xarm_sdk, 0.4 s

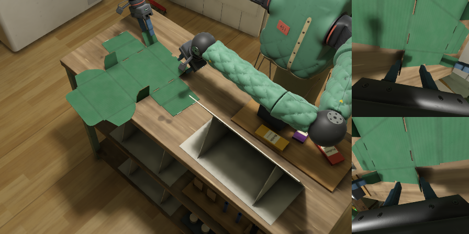R 595 -443 71, 4 47 -88, -8 -88 -48, 49. L 619 -196 72, -4 -47 -88, -8 -88 47, 50. Camera 1406 545 1218, -41 -41 -81, -71 70 1
right.set_servo_cartesian([594.7, -443.0, 71.4, -151.6, 0.2, -5.4])
right.set_gripper_position(378)
left.set_servo_cartesian([618.6, -195.9, 72.0, 151.7, 0.0, -5.4])
left.set_gripper_position(383)

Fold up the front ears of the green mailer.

right.set_servo_cartesian([598.3, -403.6, 75.7, -144.3, 0.0, -5.4])
right.set_gripper_position(208)
left.set_servo_cartesian([614.9, -236.2, 75.9, 144.3, 0.0, -5.4])
left.set_gripper_position(205)
